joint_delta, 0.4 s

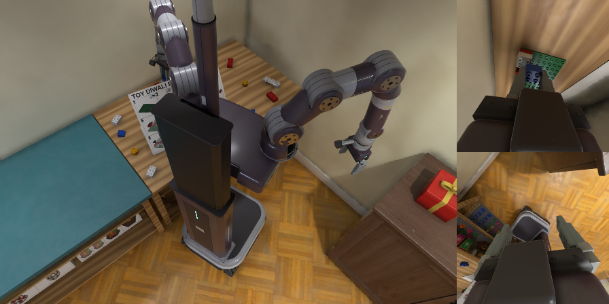R joints 47 34 28 107 1 11 -6, 286 -430 134, 0 0 -100, -67 -74 0, 94. L joints 53 58 21 72 -14 33 -52, 308 562 85, -14 3 -99, -19 -98 -1, 30. Torso joints 780. Base. Camera -508 -346 1148, 47 29 -83, 54 -84 0

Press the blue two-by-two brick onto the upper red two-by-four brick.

R499501500499497500503500 L576524494481464495407490 B500500500
